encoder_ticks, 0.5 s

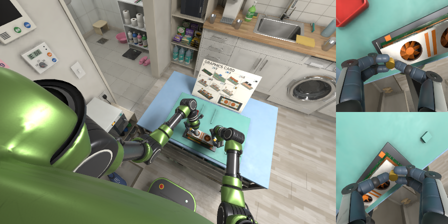R joints -12 3 89 25 -61 140, 519 -89 73, -2 -1 -100, -69 -72 2, 8, tips 0 -13 129, 12 12 130, -12 12 130. L joints -10 15 73 38 -100 74, 517 76 73, 1 0 -100, -49 -87 -1, 8, tips 0 12 128, 12 -13 130, -12 -12 129. Torso joints 816. Base. Camera 96 32 948, 47 24 -85, 46 -89 0
1913,2082,3058,2327,1358,3636,8,0,-13,129,12,12,130,-12,12,130,1931,2219,2881,2479,907,2885,8,0,12,128,12,-13,130,-12,-12,129,816,0,0,2048

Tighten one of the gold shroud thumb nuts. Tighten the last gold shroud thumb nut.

1930,2094,3045,2408,1290,3468,15,0,-16,129,12,16,130,-12,16,130,1937,2194,2916,2501,984,3010,15,0,16,128,12,-16,131,-12,-15,130,817,0,0,2048
